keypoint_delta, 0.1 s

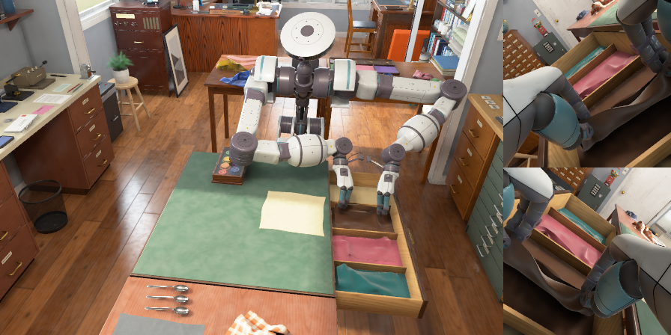R 402 1088 1366, -4 98 -21, -8 -21 -98, 0, tips 19 51 152, 25 70 154, 6 68 154. L 559 1095 1335, -4 98 -21, 29 21 93, 0, tips 19 -52 151, 25 -70 154, 5 -68 154. Base. Camera 1849, 0 55 84, 100 0 0

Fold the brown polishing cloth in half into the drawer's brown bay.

R501503503t507533484i504477490m501490495 L500504503t507467484i503523489m502510494 B500500500
